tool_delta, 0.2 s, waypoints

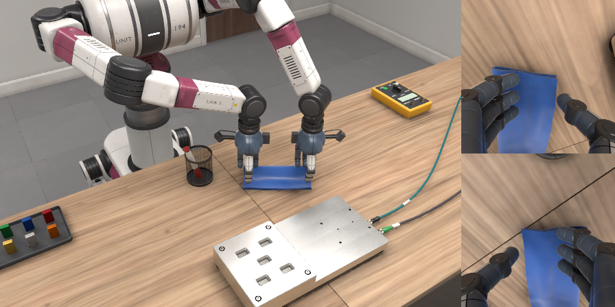R 44 862 1000, 0 100 -1, 1 1 100, 46, tips 0 -33 145, 23 31 147, 0 31 147, -23 31 147. L 216 864 1002, 0 100 -2, -1 -2 -100, 46, tips 0 32 145, 23 -31 146, 0 -31 146, -23 -31 147. Camera 920, -1 62 78, 100 1 0

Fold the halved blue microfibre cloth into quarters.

R520481472501500499493t500505499i500497500m500497500r500497500 L494502494502500523486t500493499i500504500m500504499r500504500
